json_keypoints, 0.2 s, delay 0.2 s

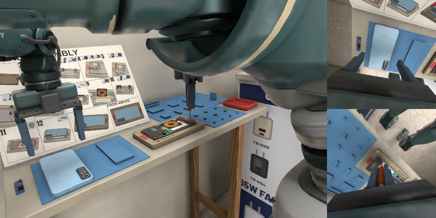R 326 -25 84, 0 0 -100, -84 54 0, 15. L 362 341 74, 0 0 -100, 1 -100 0, 92. Base. Camera -116 395 271, 77 -56 -31, -60 -80 -6
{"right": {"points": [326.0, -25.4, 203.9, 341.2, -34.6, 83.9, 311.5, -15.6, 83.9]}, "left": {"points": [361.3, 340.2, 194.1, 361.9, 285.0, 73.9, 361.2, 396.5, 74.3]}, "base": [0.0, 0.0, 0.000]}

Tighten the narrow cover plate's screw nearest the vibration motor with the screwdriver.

{"right": {"points": [325.8, -25.3, 202.9, 334.2, -31.3, 82.9, 318.5, -18.9, 82.9]}, "left": {"points": [361.6, 340.3, 193.9, 362.1, 285.0, 73.7, 361.4, 396.5, 74.2]}}
